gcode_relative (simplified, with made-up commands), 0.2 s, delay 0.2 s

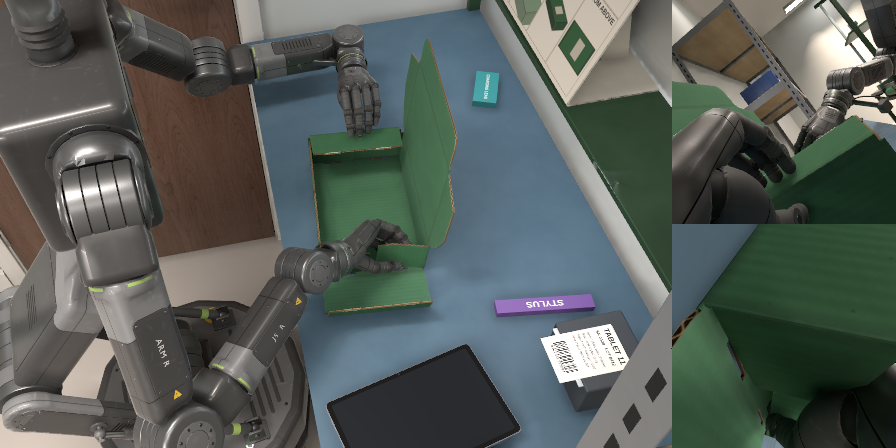R 430 -192 19, 76 -29 -58, 37 93 3, 0, tips 16 38 123, 19 50 124, 5 51 124, -13 51 121, -28 53 109. L 452 86 77, -19 -77 -61, 15 60 -79, 27, tips 15 -26 124, 21 -68 126, 4 -68 125, -12 -68 121, -27 -70 109. Base. Camera 127 -851 1036, 18 60 -78, 94 -33 -4

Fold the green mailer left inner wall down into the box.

T2 G91 G1 X2.3 Y-2.7 Z-3.2 A7.1 B-1.9 C-0.2 S26.9
T2 M100 (middle) -1.0 -0.5 0.0
